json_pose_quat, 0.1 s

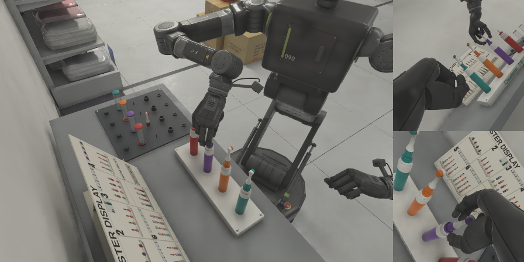R 471 -104 181, 3 -1 -100, 99 15 3, 28, tips 15 26 124, 24 68 125, 7 68 125, -10 40 66, -22 39 59. L 387 250 117, 55 -57 -61, -25 58 -77, 0, tips 35 -65 102, 21 -42 64, 6 -40 64, -10 -38 59, -22 -37 55. Base. Camera 916 159 741, -57 -40 -72, -59 80 2
{"right": {"position": [0.471, -0.104, 0.181], "rotation": [0.014, 0.653, 0.757, 0.007], "gripper": 0.028, "thumb": [0.015, 0.026, 0.124], "index": [0.024, 0.068, 0.125], "middle": [0.007, 0.068, 0.125], "ring": [-0.010, 0.040, 0.066], "little": [-0.022, 0.039, 0.059]}, "left": {"position": [0.387, 0.250, 0.117], "rotation": [0.212, -0.238, 0.864, -0.389], "gripper": 0.000, "thumb": [0.035, -0.065, 0.102], "index": [0.021, -0.042, 0.064], "middle": [0.006, -0.040, 0.064], "ring": [-0.010, -0.038, 0.059], "little": [-0.022, -0.037, 0.055]}, "base": [0.000, 0.000, 0.000]}

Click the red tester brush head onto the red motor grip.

{"right": {"position": [0.471, -0.104, 0.187], "little": [-0.021, 0.039, 0.060]}, "left": {"position": [0.388, 0.250, 0.117], "rotation": [0.212, -0.238, 0.865, -0.388], "thumb": [0.035, -0.065, 0.101]}}
